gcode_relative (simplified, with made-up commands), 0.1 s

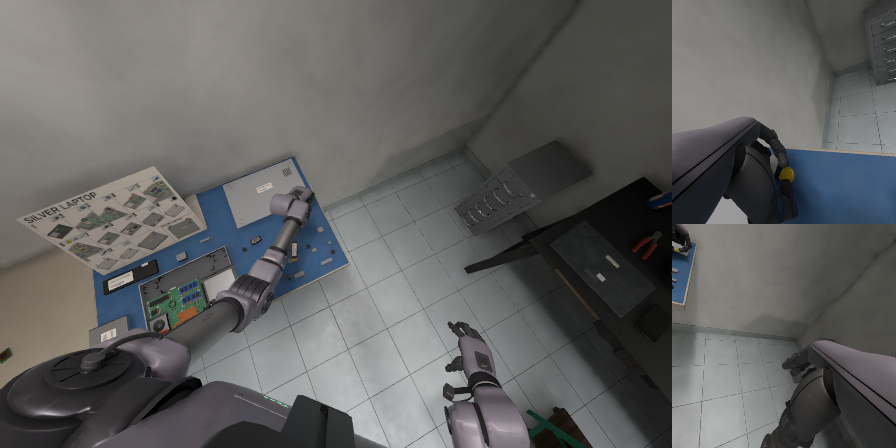R 230 -330 976, 0 0 -100, 100 0 0, 96, tips 15 -12 123, 26 105 124, 5 106 125, -16 106 122, -40 102 103. L 579 274 834, 3 0 -100, -100 5 -3, 7, tips 15 -29 109, 22 -58 111, 5 -44 66, -12 -41 59, -27 -38 54. Base. Head 19 69. Camera 213 18 1709, 34 12 -93, 32 -95 0

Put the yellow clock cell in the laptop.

T2 G91 G1 X0.0 Y0.0 Z0.0 A0.0 B0.0 C0.0 S0.0
